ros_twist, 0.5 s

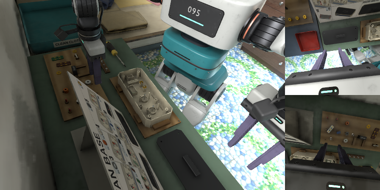R 473 -158 101, 0 0 -100, -33 -94 0, 45. L 438 360 189, 0 0 -100, -33 -94 0, 50. Base. Camera 765 289 583, -54 -40 -74, -67 74 9

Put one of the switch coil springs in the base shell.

right_twist: {linear: {x: 0.013, y: 0.001, z: -0.046}, angular: {x: 0.00, y: 0.00, z: 0.32}}
right_gripper: {position: 0.032}
left_twist: {linear: {x: 0.000, y: 0.000, z: 0.000}, angular: {x: 0.00, y: 0.00, z: 0.00}}
left_gripper: {position: 0.050}
cmd_vel: {linear: {x: 0.000, y: 0.000}, angular: {z: 0.000}}
